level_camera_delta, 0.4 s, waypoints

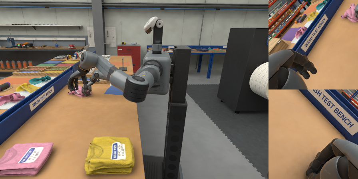R -436 591 1442, -1 100 0, -95 0 -32, 0, tips 17 46 121, 24 54 124, 6 54 123, -14 43 56. L -321 343 927, 0 100 0, 88 0 -48, 62, tips 17 -7 123, 27 -86 125, 6 -87 125, -16 -86 121. Base. Camera 606, 0 35 94, 100 -1 0

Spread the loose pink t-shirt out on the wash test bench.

R500498499t504524488i499485494m500488494r500500500 L500500500500500500501t500500500i500501500m500500500r500500500 B500500500
